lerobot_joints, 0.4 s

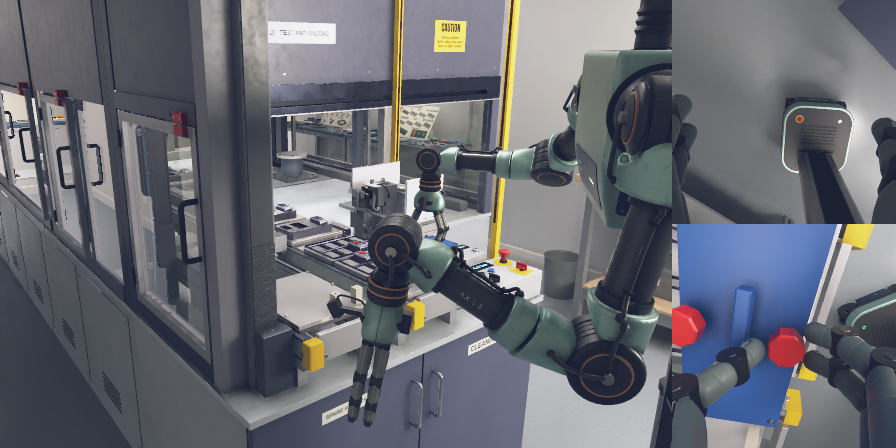R joints 8 54 77 53 -90 -169, 435 -579 285, 0 0 -100, -93 36 0, 28, tips 0 -23 145, 12 23 147, -12 22 146. L joints 2 -2 120 -3 -114 89, 428 230 310, 13 1 -99, 2 -100 0, 126, tips 0 75 145, 12 -74 147, -12 -74 147. Torso joints 931. Base. Camera 278 989 798, 25 -92 -29, -97 -26 0
{"right_j1.pos": 7.9, "right_j2.pos": 53.9, "right_j3.pos": 77.1, "right_j4.pos": 53.1, "right_j5.pos": -89.9, "right_j6.pos": -169.3, "right_grip.pos": 22, "right_thumb_x.pos": 0.0, "right_thumb_y.pos": -22.9, "right_thumb_z.pos": 145.2, "right_index_x.pos": 11.5, "right_index_y.pos": 22.5, "right_index_z.pos": 146.9, "right_middle_x.pos": -11.5, "right_middle_y.pos": 21.9, "right_middle_z.pos": 146.1, "left_j1.pos": 2.2, "left_j2.pos": -2.3, "left_j3.pos": 119.8, "left_j4.pos": -2.9, "left_j5.pos": -114.4, "left_j6.pos": 89.5, "left_grip.pos": 100, "left_thumb_x.pos": 0.0, "left_thumb_y.pos": 75.1, "left_thumb_z.pos": 145.4, "left_index_x.pos": 11.5, "left_index_y.pos": -74.1, "left_index_z.pos": 146.5, "left_middle_x.pos": -11.5, "left_middle_y.pos": -74.1, "left_middle_z.pos": 146.5, "t1.pos": 930.9, "forward.pos": 0.0, "left.pos": 0.0, "turn_left.pos": 0.0}

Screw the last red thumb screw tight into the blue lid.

{"right_j1.pos": 8.0, "right_j2.pos": 53.8, "right_j3.pos": 77.1, "right_j4.pos": 52.9, "right_j5.pos": -89.9, "right_j6.pos": -169.2, "right_grip.pos": 15, "right_thumb_x.pos": 0.0, "right_thumb_y.pos": -17.7, "right_thumb_z.pos": 145.5, "right_index_x.pos": 11.5, "right_index_y.pos": 17.5, "right_index_z.pos": 146.9, "right_middle_x.pos": -11.5, "right_middle_y.pos": 18.4, "right_middle_z.pos": 146.6, "left_j1.pos": 2.2, "left_j2.pos": -2.4, "left_j3.pos": 119.8, "left_j4.pos": -2.9, "left_j5.pos": -114.4, "left_j6.pos": 89.5, "left_grip.pos": 100, "left_thumb_x.pos": 0.0, "left_thumb_y.pos": 75.2, "left_thumb_z.pos": 145.4, "left_index_x.pos": 11.5, "left_index_y.pos": -74.1, "left_index_z.pos": 146.5, "left_middle_x.pos": -11.5, "left_middle_y.pos": -74.1, "left_middle_z.pos": 146.5, "t1.pos": 930.9, "forward.pos": 0.0, "left.pos": 0.0, "turn_left.pos": 0.0}
